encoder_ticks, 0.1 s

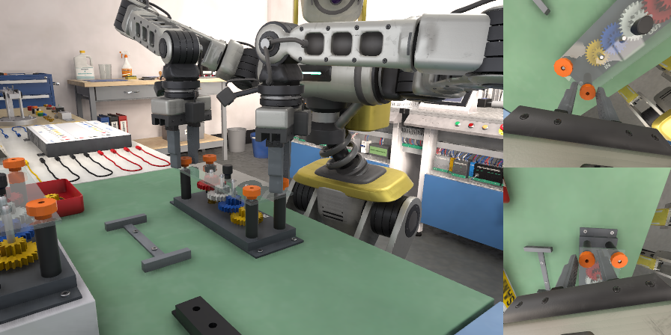R joints 119 35 -113 120 -71 75 162, 354 -109 97, 0 0 -100, -100 -10 0, 35. L joints 99 41 -90 124 99 -91 -162, 341 122 98, 0 0 -100, -90 -43 0, 35. Torso joints 305. Base. Camera 817 516 285, -70 -67 -26, -69 72 0
3405,2444,767,3412,1236,2898,3892,35,3179,2518,1024,3454,3178,1008,203,35,305,0,0,2048

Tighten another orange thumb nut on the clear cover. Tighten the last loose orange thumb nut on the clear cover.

3404,2445,769,3411,1236,2899,3880,41,3178,2522,1025,3459,3175,1012,213,41,305,0,0,2048
